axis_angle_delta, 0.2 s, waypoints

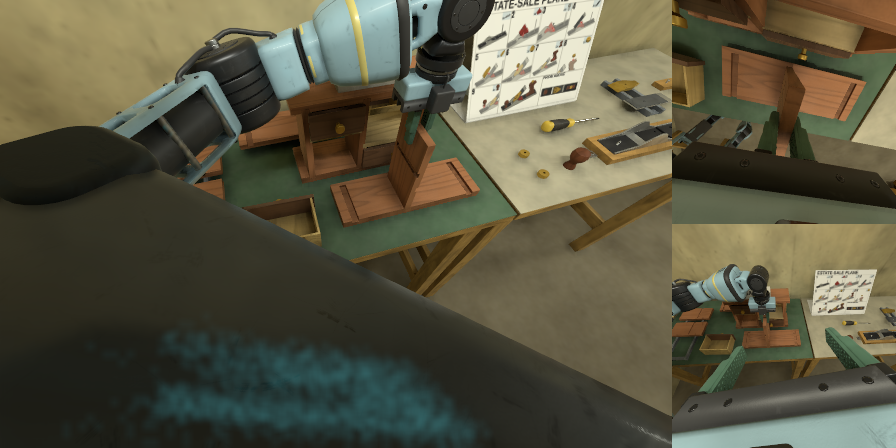R 377 -187 490, 67 56 -50, 72 -66 22, 110. L 566 91 192, -1 -1 -100, 69 -72 0, 16. Base. Head 28 58. Camera 123 32 535, 47 25 -85, 47 -88 0

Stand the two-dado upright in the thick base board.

right position: 0.0 0.0 0.0
left position: 0.1 -0.1 -0.2; rotation: 0.18 -0.98 0.00 0.3; gripper: 0.1
base: 0.0 0.0 0.0
head: 0.2 -0.1
